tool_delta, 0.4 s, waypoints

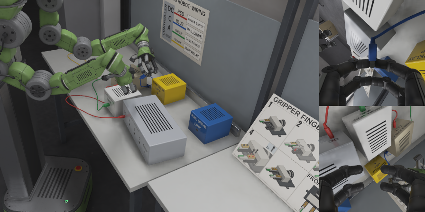R -82 725 1199, 25 75 61, -25 -56 79, 30, tips 19 -23 131, 18 23 130, -18 23 130, -18 -23 131. L 7 740 1318, 27 53 -80, 51 63 59, 2, tips 19 9 131, 18 -9 129, -18 -5 130, -18 6 129. Base. Camera 1726, 4 57 82, 100 -7 0

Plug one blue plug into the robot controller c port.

R497554549489496489499t500500500i500500500m500500500r500500500 L500500500500500500498t500492494i499509495m500510494r500491495 B500500500
